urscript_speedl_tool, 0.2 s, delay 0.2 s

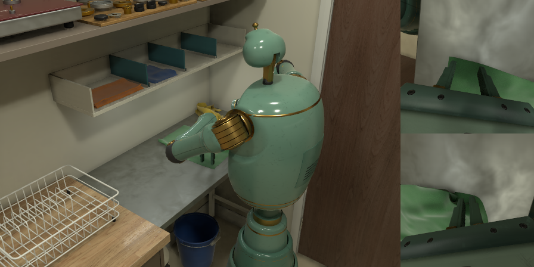R 156 1019 1809, -15 97 17, 85 22 -49, 10. L 25 1027 1616, 0 100 -1, -87 1 49, 45. Base. Camera 1919, 0 48 88, 100 1 0

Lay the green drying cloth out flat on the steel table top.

speedl(in_tool([-0.001, -0.003, -0.007, -0.07, -0.11, -0.62]), a=5) # right
rq_move(220) # right
speedl(in_tool([-0.003, -0.003, -0.006, -0.04, 0.03, -0.01]), a=5) # left
rq_move(157) # left
set_base([0.000, 0.000, 0.00])
